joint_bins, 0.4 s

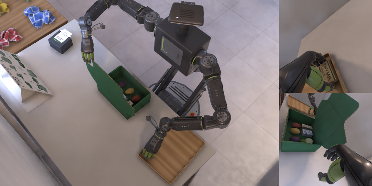R joints 83 89 -78 106 117 -61 -41, 414 -370 952, 5 6 -100, 62 78 8, 51, tips 15 14 124, 21 80 125, 4 80 125, -13 81 122, -28 82 110. L joints 75 57 -91 102 45 -60 66, 541 276 806, 0 0 -100, -99 -12 0, 67, tips 15 -4 124, 21 -86 125, 4 -86 125, -13 -86 121, -27 -82 110. Torso joints 353. Base. Camera 1019 652 2506, -36 -35 -87, -72 70 1

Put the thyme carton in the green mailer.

128 128 128 128 128 128 128 137 128 128 128 128 128 128 128 128 128 128 128 128 128 128 128 137 132 133 136 138 117 122 134 128 124 128 127 132 128 128 131 128 129 128 128 128 129 128 128 128 128 128
